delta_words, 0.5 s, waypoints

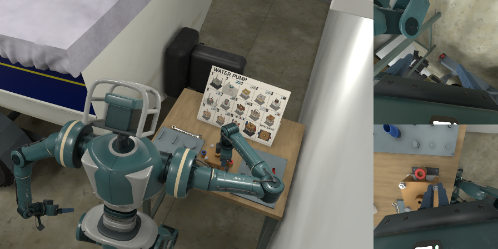R 245 1357 1065, 0 100 0, -10 0 -99, 12. L -522 1726 1025, 61 64 46, -79 46 41, 110. Base. Camera 2283, 4 72 69, 100 -6 0

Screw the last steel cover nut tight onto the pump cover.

R cw 38 open 11 L right 0
